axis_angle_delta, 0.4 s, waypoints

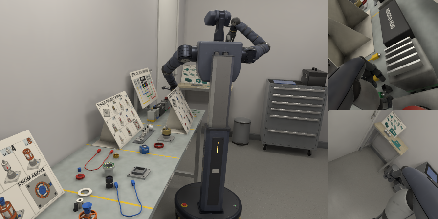R 475 -182 588, 0 0 -100, 100 0 0, 96, tips 15 -12 123, 21 106 124, 4 106 125, -13 107 122, -28 104 102. L 488 285 27, 0 0 -100, 100 -6 0, 20, tips 15 -22 124, 15 -71 125, 6 -43 74, -10 -40 66, -21 -39 60. Base. Camera -1784 412 632, 96 -3 -26, -2 -100 2

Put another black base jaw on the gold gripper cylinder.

right position: 0.0 0.0 0.0
left position: 0.1 0.0 0.1; rotation: 0.07 -0.14 0.99 0.7; gripper: 0.2; thumb: 0.0 -1.2 0.0; index: 0.1 1.3 0.0; middle: 0.0 0.0 0.0; ring: 0.0 0.0 0.0; little: 0.2 -0.1 0.0
base: 0.0 0.0 0.0
